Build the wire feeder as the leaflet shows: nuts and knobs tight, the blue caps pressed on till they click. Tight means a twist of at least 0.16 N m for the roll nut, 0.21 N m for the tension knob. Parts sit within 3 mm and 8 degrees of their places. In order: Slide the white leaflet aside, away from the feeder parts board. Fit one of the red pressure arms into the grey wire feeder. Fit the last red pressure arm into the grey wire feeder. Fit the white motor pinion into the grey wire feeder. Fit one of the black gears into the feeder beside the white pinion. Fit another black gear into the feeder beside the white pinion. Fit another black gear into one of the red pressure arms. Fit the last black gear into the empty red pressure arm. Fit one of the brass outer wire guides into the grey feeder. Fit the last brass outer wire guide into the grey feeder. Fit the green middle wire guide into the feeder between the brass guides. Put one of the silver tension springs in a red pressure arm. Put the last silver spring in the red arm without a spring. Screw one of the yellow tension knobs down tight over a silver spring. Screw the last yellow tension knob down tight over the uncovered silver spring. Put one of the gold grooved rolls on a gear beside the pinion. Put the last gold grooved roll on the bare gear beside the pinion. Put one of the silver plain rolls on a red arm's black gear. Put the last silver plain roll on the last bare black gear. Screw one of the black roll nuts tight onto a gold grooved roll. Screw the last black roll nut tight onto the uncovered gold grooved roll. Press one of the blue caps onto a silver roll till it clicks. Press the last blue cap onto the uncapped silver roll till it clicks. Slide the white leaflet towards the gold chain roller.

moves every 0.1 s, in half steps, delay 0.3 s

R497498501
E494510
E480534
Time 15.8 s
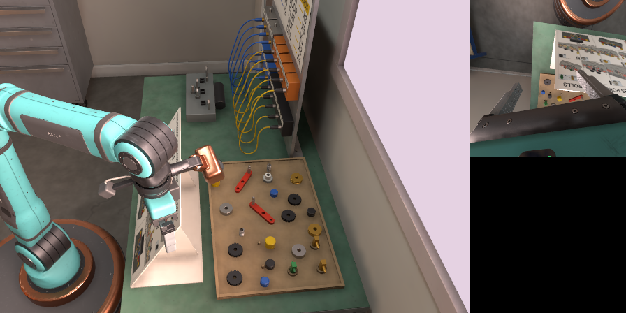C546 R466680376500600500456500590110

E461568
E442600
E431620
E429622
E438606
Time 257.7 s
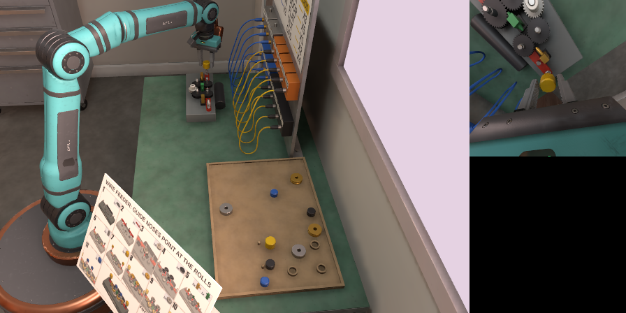C546 R477731609500600499403501526037

R499496497500366500500
R499496497500364500500
R500498497500364500500
R499498498501364502500
R499498498501380502500
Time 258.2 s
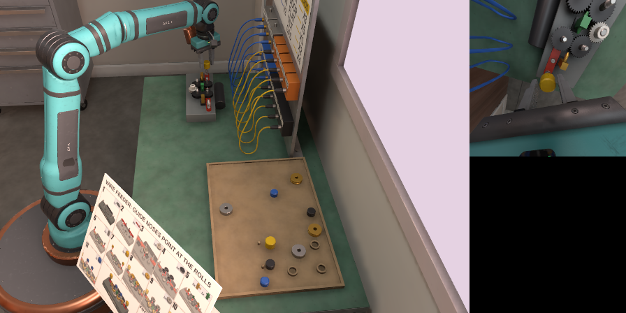C546 R477731609500600500428500430037

R500496498500406500500
R500498496500440500500
R498498498500470500500
hold
R499498498
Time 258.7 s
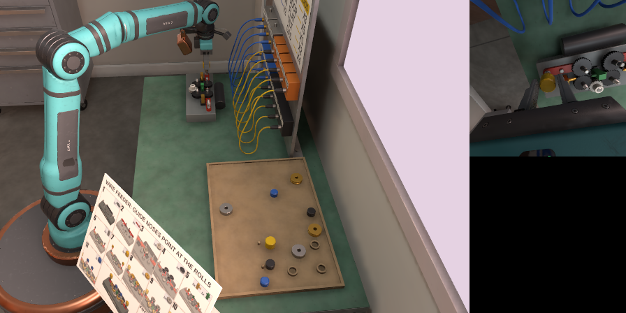C546 R477731609500600500515500401037

hold
R499498498500500500463
hold
hold
hold
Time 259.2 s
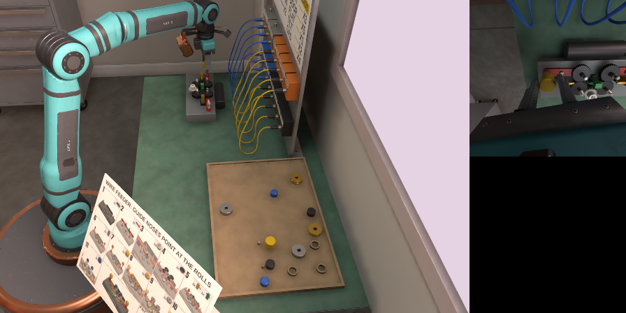C546 R477731609500600500528500404037

R499498496500524500500
R499498496500566500500
R499498496500604500500
R499498496500626500500
R500498496500630500500
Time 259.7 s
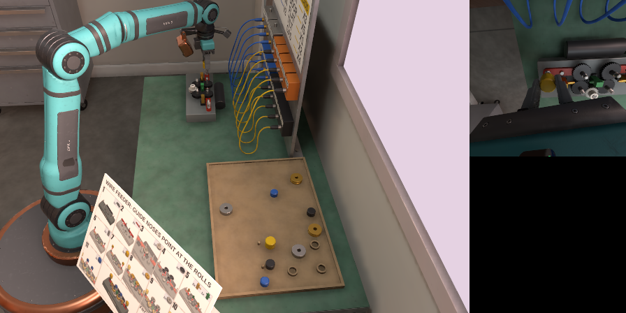C546 R477731609500600500521500402029

R499498496500632500500
R498498496500632500500
R499498496500632500500
R498496496500632500500
R499496497500632500500
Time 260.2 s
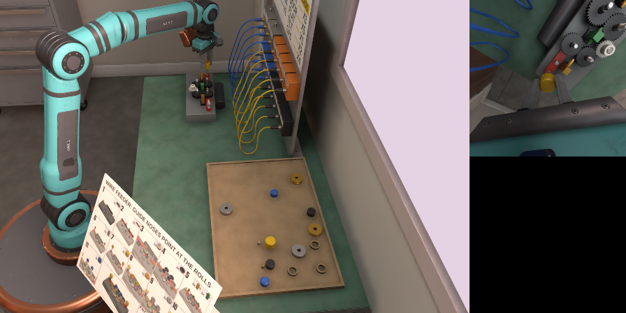C546 R477731609500600500434500425029

R499496496500632500500
R499496496500632500500
R500496496500630500500
R499496496500630500500
R498496496500630500500
